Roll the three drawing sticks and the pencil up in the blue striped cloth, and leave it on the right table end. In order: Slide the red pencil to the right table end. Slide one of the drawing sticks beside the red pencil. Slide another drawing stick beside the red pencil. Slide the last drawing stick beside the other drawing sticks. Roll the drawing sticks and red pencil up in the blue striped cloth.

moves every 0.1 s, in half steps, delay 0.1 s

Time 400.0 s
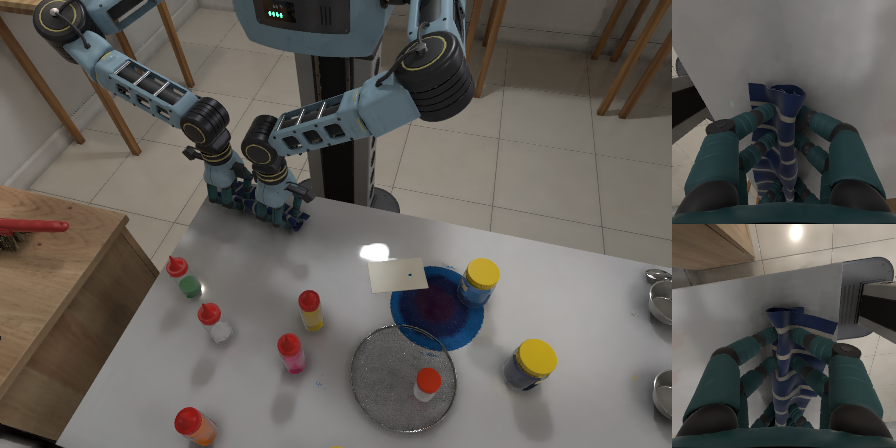C554 R433680401502600499537501593011t519487631i519514630m481514631r481486630e372600439 L462681391501600503447503415013t519514631i519485631m481485630r481515631e530589378

Rt500505498i500493497m500492497 Lt500495498i500508497r500492497
Ri500496499m500494498r500505498 Lt500497499i500505498r500494498
Ri500495499m500493498r500506498 Li500506498
Rt500504499i500494498m500492497r500507498 Li500505498
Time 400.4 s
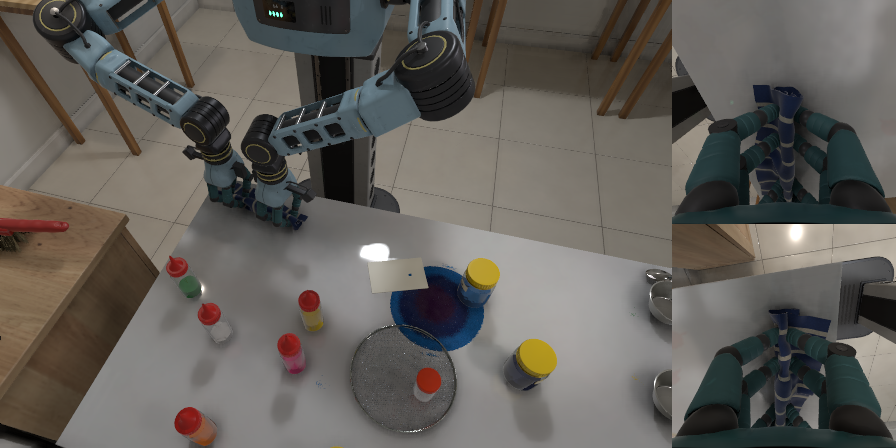C554 R433680401502600499537501593001t519491630i519508629m481511630r481491629e372599439 L462681391501600503447503415006t519510629i519489629m481490629r481512630e530589378

hold
Li500505499m500504499
Ri500493497m500492497r500507497 Lm500504498
Rt500505498 Lt500497499i500507498m500506498r500493498
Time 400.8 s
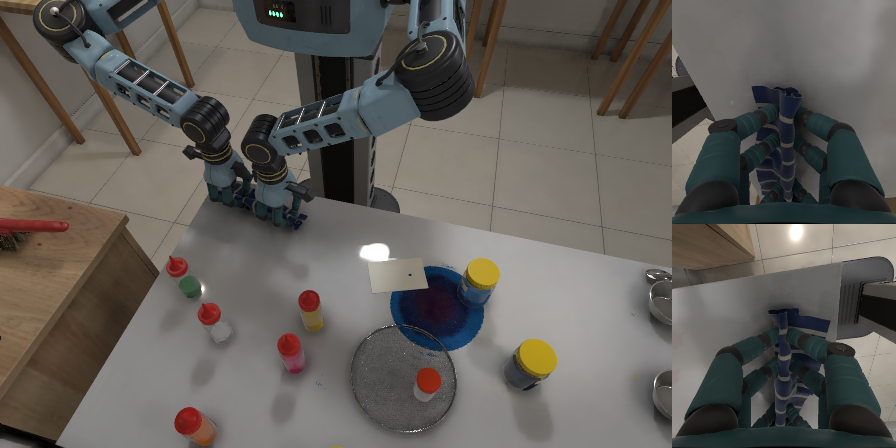C554 R433680401502600498537501593000t519492630i519508629m481510630r481491630e372599439 L462681391501600503447503415005t519510629i519489629m481490629r481512630e530589378

Lr500492497
hold
Rr500507497 Lt500496499
hold
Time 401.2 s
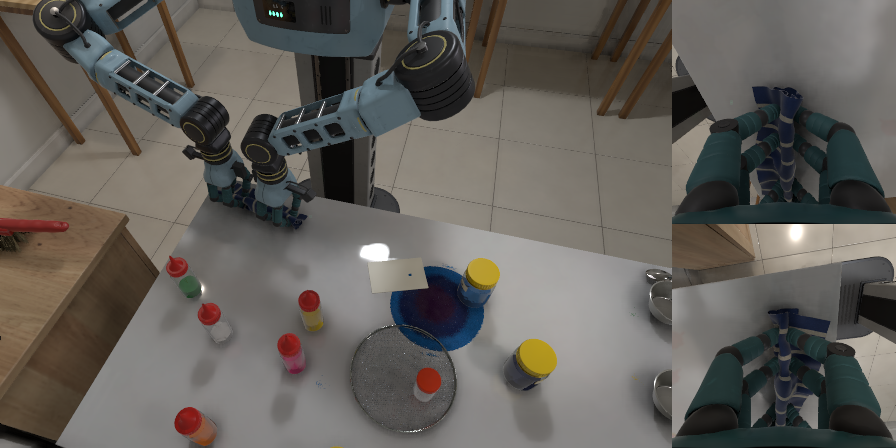C554 R433680401502600498537501593000t519492630i519508629m481510630r481491629e372599439 L462681391501600503447503415004t519510629i519489629m481490630r481512630e530589378

Lt500498500i500504499m500504499r500495499
Lr500495499
Li500505499r500494499
R500500500 L500502500t500498499m500504498
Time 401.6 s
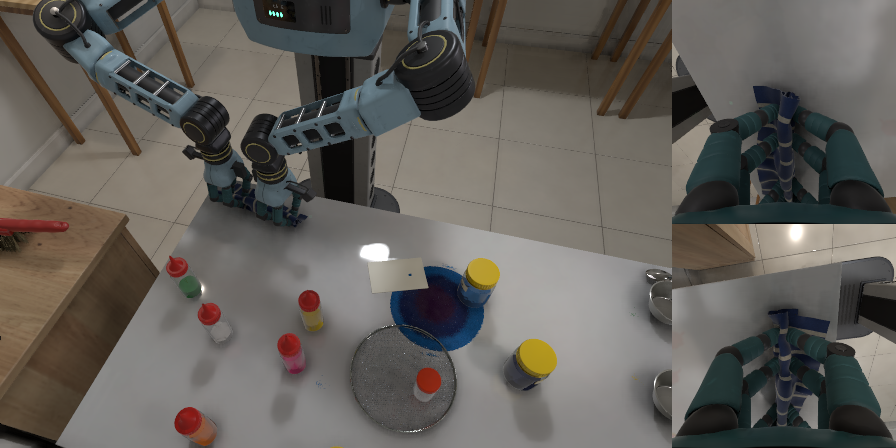C554 R433680401502600498537501593000t519492630i519508629m481509630r481492629e372599439 L462681391501600503447503415004t519509630i519489630m481491630r481511630e530589378

R502498499 L500498500i500506498m500505498
R501492497 L499494498t500497499
R500488496 L498490496
R499484494 L497484495r500494498
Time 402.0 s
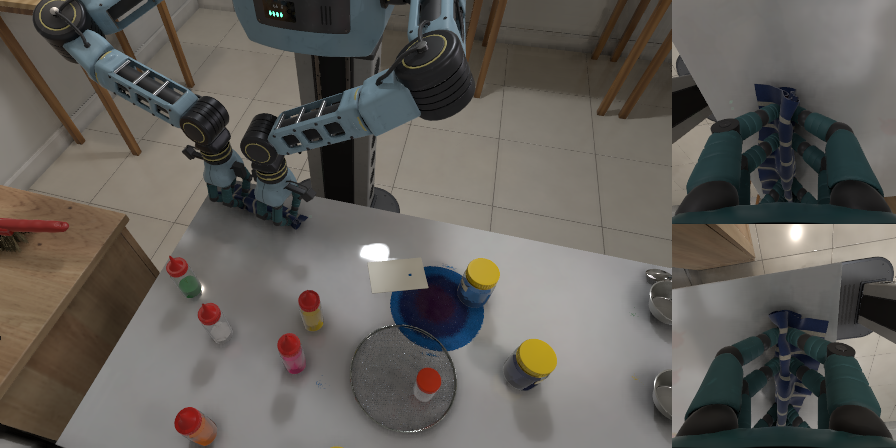C554 R433679400502600499538501593000t519492630i519508629m481509629r481492629e372599439 L462680391501600503447504415002t519508629i519490630m481492629r481511630e530589378

R497482495 L497482495
R496480493498500501500 L496480493498500501500i500505498m500504498r500494497
R496480493 L495482491t500497499i500506498m500506498r500493497
R498482492496500502500 L495484491497500504500i500507498r500492497
